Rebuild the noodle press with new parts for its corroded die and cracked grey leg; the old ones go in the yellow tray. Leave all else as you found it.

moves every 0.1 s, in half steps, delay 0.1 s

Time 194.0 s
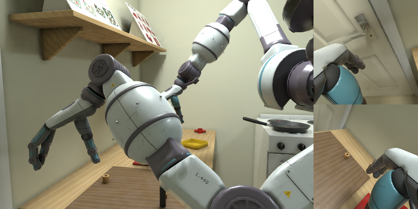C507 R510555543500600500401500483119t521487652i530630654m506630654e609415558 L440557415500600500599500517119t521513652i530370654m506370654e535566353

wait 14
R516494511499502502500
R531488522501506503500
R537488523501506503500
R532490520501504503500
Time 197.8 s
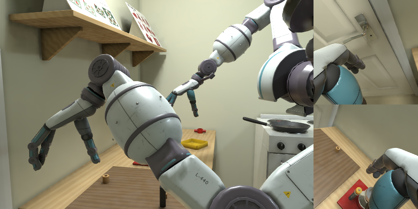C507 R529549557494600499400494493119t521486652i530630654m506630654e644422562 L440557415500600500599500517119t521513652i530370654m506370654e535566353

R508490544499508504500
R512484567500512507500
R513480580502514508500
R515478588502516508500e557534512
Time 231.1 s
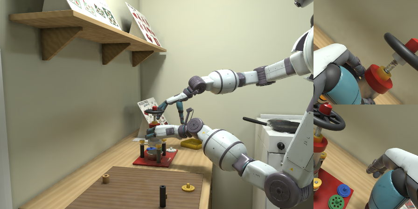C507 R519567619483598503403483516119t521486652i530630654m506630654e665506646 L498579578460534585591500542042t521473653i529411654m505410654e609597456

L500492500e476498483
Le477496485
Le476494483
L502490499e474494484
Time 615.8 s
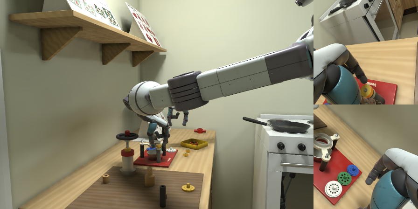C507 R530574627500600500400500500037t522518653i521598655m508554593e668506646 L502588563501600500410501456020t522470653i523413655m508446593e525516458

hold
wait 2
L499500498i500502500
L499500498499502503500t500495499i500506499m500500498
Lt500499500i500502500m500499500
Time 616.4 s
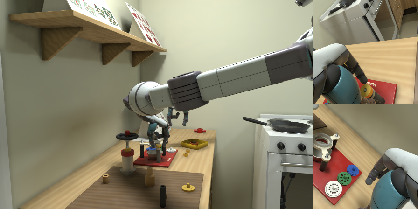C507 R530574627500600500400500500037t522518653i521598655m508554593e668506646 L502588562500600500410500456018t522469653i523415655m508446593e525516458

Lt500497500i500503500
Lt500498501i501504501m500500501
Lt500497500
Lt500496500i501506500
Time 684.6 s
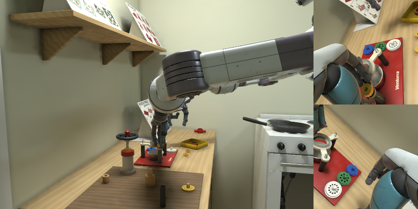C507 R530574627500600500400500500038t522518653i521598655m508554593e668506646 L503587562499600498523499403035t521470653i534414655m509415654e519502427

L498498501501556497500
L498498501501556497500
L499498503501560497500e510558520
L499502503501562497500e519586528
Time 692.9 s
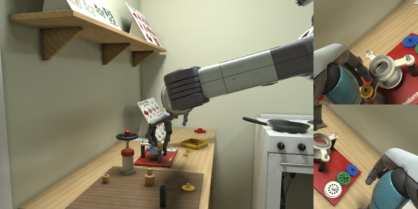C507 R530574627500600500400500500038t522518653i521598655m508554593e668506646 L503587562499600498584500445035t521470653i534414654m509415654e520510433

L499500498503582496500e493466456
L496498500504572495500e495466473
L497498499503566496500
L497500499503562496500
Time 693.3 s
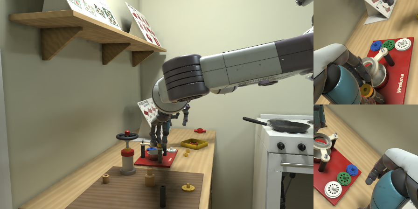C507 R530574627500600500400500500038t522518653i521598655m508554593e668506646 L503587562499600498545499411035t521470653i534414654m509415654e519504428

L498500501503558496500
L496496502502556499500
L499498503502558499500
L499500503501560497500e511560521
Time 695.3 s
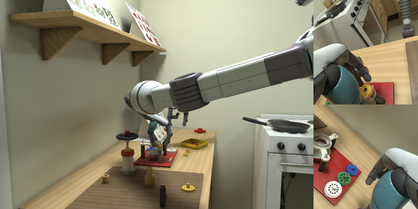C507 R530575627500600500400500500038t522518653i521598655m508554593e668506646 L503587562500600500404500473034t522469653i534415654m509415654e527517463

Lt500496500i500505500m500505500
Lt500496500i500505500m500505500
Li500505500m500505500
Lt500501500i500505500m500505500
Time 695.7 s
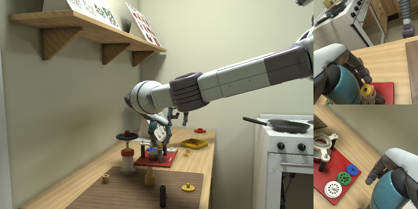C507 R530575627500600500400500500038t522518653i521598655m508554593e668506646 L503587562500600500404500473022t522464653i534421655m509422655e527517463

Lt500498500i500501500m500501500
Lt500492498i499502499m500502498
Lt501486496i499504498m500504497
L500500500500496500500t501486496i499506498m500506497
L501500502500478500500i499507498m500507498
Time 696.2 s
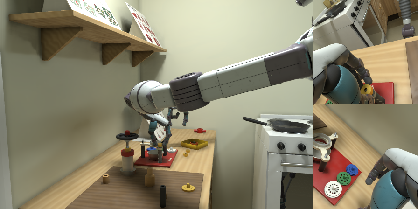C507 R530575627500600500400500500038t522518653i521598655m508554593e668506646 L503587562500600500404500472019t521462653i534422654m509423654e527517463

L503500501500456500500
L502500499501434502500t501487497e486514415
L502500499501420502500e484510398
L501500497503414501500e487508395
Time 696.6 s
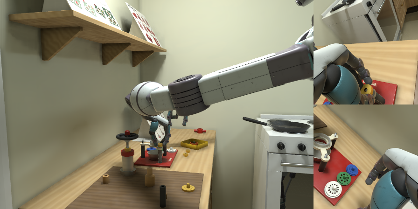C507 R530575627500600500400500500038t522518653i521598655m508554593e668506646 L503587562499600499416499446018t522463653i534423654m509424654e525519453

L501502497504414500500e489504400
L500500500504418500500
L499500498503424501500
L500500500503430501500
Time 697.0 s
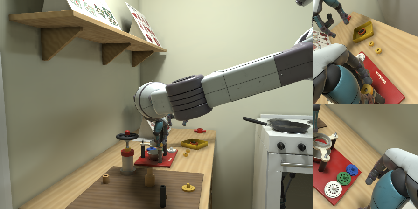C507 R530575627500600500400500500038t522518653i521598655m508554593e668506646 L503587562500600498463498407018t522463653i534423654m509424654e523518434

L500502500503434501500e500496460
L500502500503434501500e502504470
L502502499501434502500
L502502499501434502500
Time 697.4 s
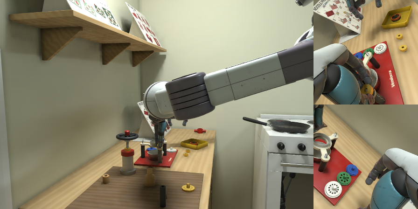C507 R530575627500600500400500500038t522518653i521598655m508554593e668506646 L503586562500600499519499402018t522462653i534423654m509424654e522517425

L500502500501430502500
L500502500499424503500
L500500500499418503500e511534535
L501502502499414503500e513534552
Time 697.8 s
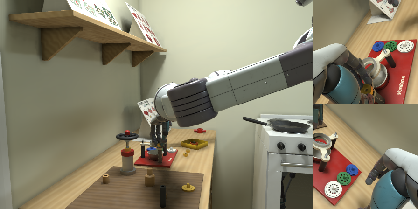C507 R530575627500600500400500500038t522518653i521598655m508554593e668506646 L503586562501600500566499425018t522462653i534423654m509424654e525524427

L498500501497412504500e514532567
L499500503497412504500e516532579
L501502502497410504500e519530589
L500502500496410502500e524528595
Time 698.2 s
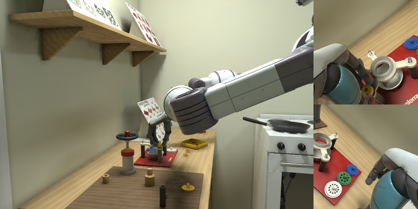C507 R530575627500600500400500500038t522518653i521598655m508554593e668506646 L503586562501600501598500479018t522462653i533423654m509425654e528531442

L500502500496412502500e530528599
L500502500495412503500e528512598
L500504500494416501500e514482594
L498502501496434500500e503464572
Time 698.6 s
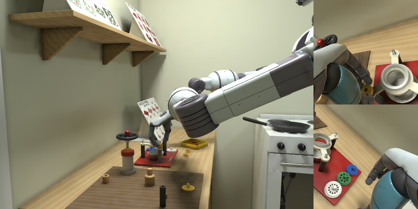C507 R530574627500600500400500500038t522518653i521598655m508554593e668506646 L503586562500600501590499543018t522462653i534423654m509425654e533533460

L497500499496456500500e498464548
L499496498496478502500e496470527
L499492498e493476513
L498492501497500499500
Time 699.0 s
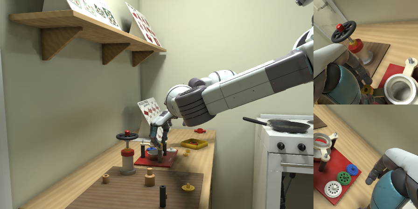C507 R530575627500600500400500500038t522518653i521598655m508554593e668506646 L503586562499600500576500566018t522462653i534423654m509425654e532528466

hold
hold
hold
hold
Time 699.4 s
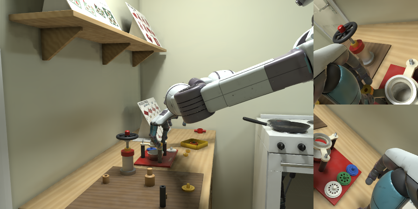C507 R530574627500600500400500500038t522518653i521598655m508554593e668506646 L503585562500600499576501566018t522462653i533423654m509425654e532527467

Ri500501500
Rt500496501i501506501m500500506
Rt500486501i505516501m499504527
Rt500476500i506525500m498531552
Rt500474498i507523498m500561552
Rt500482497i508514497m502569529
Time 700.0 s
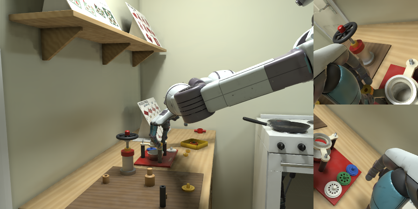C507 R530575627500600500400500500064t521504655i526615656m507560625e668506646 L503585562500600499576501566018t522462653i533423654m509425654e532527467

Rm503539507
Rm501520499
hold
Rm500505500
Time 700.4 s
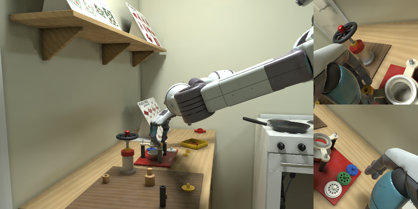C507 R530575627500600500400500500118t521486652i533624655m509625654e668506646 L503585562500600499576501566018t522462653i533423654m509425654e532527467

hold
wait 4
R493498495500498500500t500503501i501503499m500497500 L499488498
R487496488500494500500t500507501i501502499m500498500 L503478496500502500500e490478494
R481492480500490500500t500507501i500499499m500495500 L505470488500512500500e477458478
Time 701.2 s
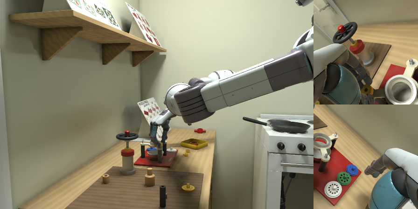C507 R529574626500600500400500498118t521488652i533624656m509629654e667507646 L503584562500600499576501565018t522462653i534423654m509425654e531525466

R478492475500488500500t500506501i500500499m500495500 L508472480500524500500e468446460
R476494472500486500500t500504500i500502498m500495500 L509476473500532500500e465440448
R477492472500486500500t500505500i501503498m500495500 L509480469499536498500e466440443
R477492472500486500500t500505500i501500498m500495500 L511490465501534497500e475458438
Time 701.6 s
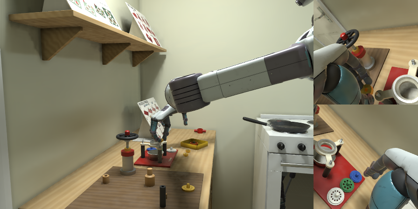C507 R525573622500600500400500490106t522495653i533618657m509624654e663507645 L505579559499600499585501553018t522462653i534423654m509425654e526516460

R478494471500486500500t500505500i500505498m500495500 L515502463501532497500e482480435
R479496472500488500500t500504500i500509497m500495500 L513512460499534498500e486492433
R480496470500488500500t500504500m500495500 L510516459499534498500e490494431
R480496470500488500500t500501500i500503500m500499500 L512516458501532497500e491494430
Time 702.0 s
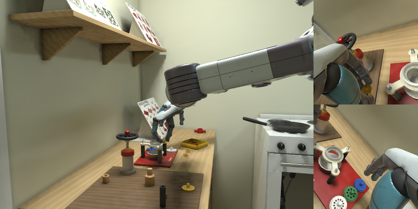C507 R520572615500600500402500480099t522502653i534625655m509617654e655509644 L508580550499600499596501527018t522462653i534423654m509425654e521510443

R479496468500490500500t500505501i500495501m500499501 L515514459502532499500e493492429
R480502465500492500500t500502500i500497500m500498500 L517518458500532500500e496494430
R479498468500494500500t500502500i500496500m500495500 L515516459500532500500e499494431
R480500470500494500500i500495500 L512516458501532497500e500492430
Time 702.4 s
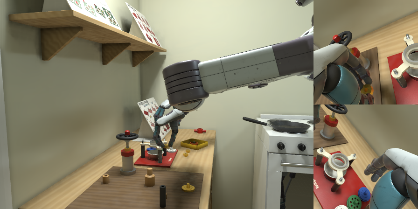C507 R516571608500600501404500473093t522505654i534623655m509614655e650510642 L511583541499600499600501504018t522462653i534423654m509425654e520508428

R482506469500494500500t500501500i500491500m500496500 L512520458501532497500e502494429
R480504470500494500500i500490500 L512516458501532497500e505492430
R479502468498492501500t500501500i500503500 L511516461500532500500e506492432
R480502470498492501500t500507500i500502500m500496500 L510522463500530500500e508496440
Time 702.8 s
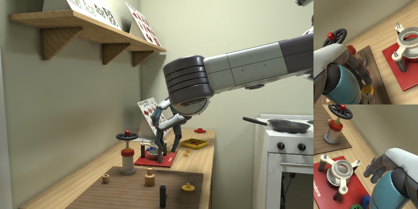C507 R512572602501600501405501469085t522506653i533613655m509610654e645511641 L513586533500600499598500483018t522462653i534423654m509425654e520507417

R480502470500492500500t500502500i500498499m500498500 L510530470501526497500
R480502470500494500500t500501500i500491499 L506534481501520497500
R481504467500494500500t500501500i500502500m500498500 L504540487502516499500
R481506467500492500500t500508500i500502501m500496500 L506546490500514500500
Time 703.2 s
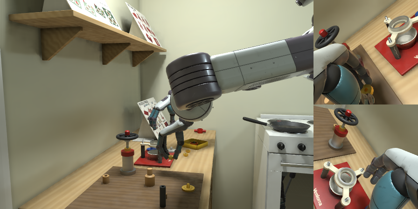C507 R508572596500600500407500464080t522509653i533611654m509607654e640513639 L515592527500600499593500464018t522462653i534423654m509425654e522507407

R480504470500492500500t500501500i500495500m500499500 L504544491500512500500e506512486
R482502473500494500500i500494500 L505540493502512499500e505508488
R486502478500496500500i500498500 L504534494502510499500
R489502483500496500500i500498500 L504526494500506500500
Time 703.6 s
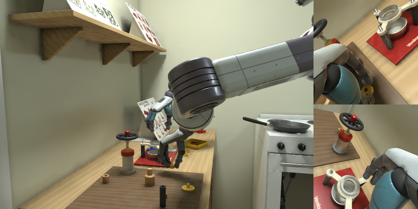C507 R504573589501600500409501459074t522512653i533608655m509605654e634514636 L516601525500600499589500455018t522462653i534423654m509425654e523510404

R492500488t500502500i500499500m500499500 L503516496500504500500
Rt500507500i500497500m500496500
R500502500t499500500i500499500m501500500
Rt500499500i500500499m501500500 L500500500
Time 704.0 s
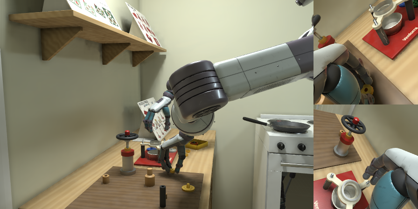C507 R502573586501600500410501457070t522514653i533607655m509603654e632515635 L517605524500600499588500452018t522462653i534423654m509425654e524512403

Rt500496500i500499500m500502500
hold
hold
Ri500499500 L500502500
L500506500
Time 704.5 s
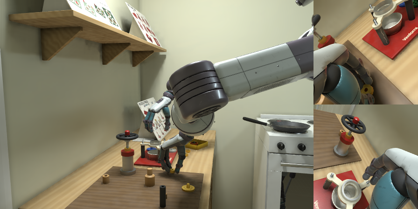C507 R502573586501600500410501457074t521511653i533606655m509605654e632515635 L517605524500600499588500452018t522462653i534423654m509425654e524512403

L500508500
L502508499
L502508499
L500510500
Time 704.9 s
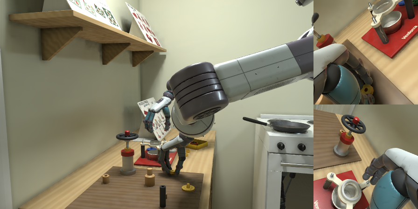C507 R502573586501600500410501457074t521511654i533605655m509605654e632515635 L517607524500600499588500452018t522462653i534423654m509425654e524513403

L498508501
L498508501
L500508500
L500500500t501486496i500505499m499504499
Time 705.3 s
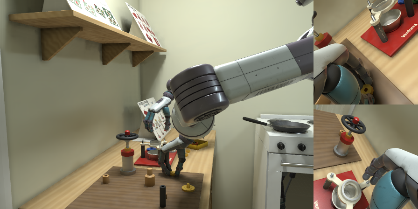C507 R502573586501600500410501457074t521511654i533605655m509605654e632515635 L517609524500600499588500452018t522462653i533423654m509425654e525514403

hold
hold
L500500500
hold
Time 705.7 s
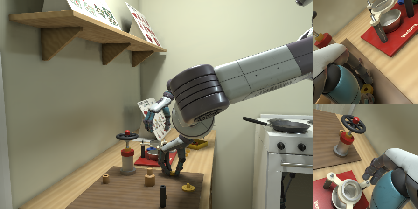C507 R502573586501600500410501457074t521511654i533605655m509605654e632515635 L517608524500600499588500452017t522461653i535422655m508424655e525514403

hold
hold
L500500500502502499500t500491497i499505498m500504498
Lt500497499i500502499m500501499
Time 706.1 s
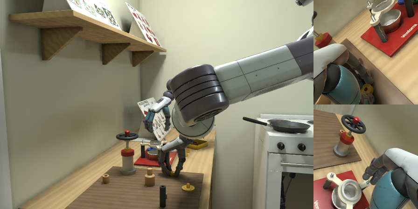C507 R502573586501600500410501457074t521511654i533605655m509605654e632515635 L517608524500600500587500451017t522461653i535422655m508424655e525514403

Lt500501500i500499500m500499500
hold
Li500499500m500499500
Lt500501500i500499500m500499500
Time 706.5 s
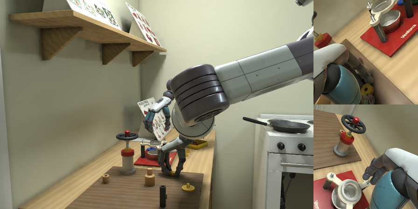C507 R502573586501600500410501457074t521511654i533605655m509605654e632515635 L517608524500600500587500451021t522463653i535421655m508422655e525514403

Lt500503500i500497500m500497500
Lt500508500i499493500m500491500
hold
Lt500504500m501495500
